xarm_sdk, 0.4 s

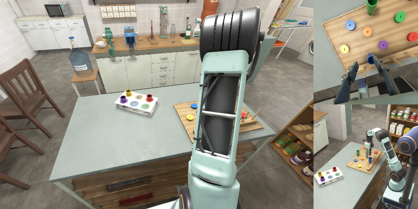R 445 -310 133, 0 0 -100, -8 -100 0, 56. Base. Camera 2 116 643, 72 -17 -67, -23 -97 0
arm.set_servo_cartesian([445.0, -310.2, 133.2, -180.0, 0.2, -4.8])
arm.set_gripper_position(345)
base.move(0.0, 0.0, 0.0)

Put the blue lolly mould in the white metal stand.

arm.set_servo_cartesian([432.6, -326.1, 125.1, -180.2, 0.4, -4.8])
base.move(0.0, -0.1, 0.0)
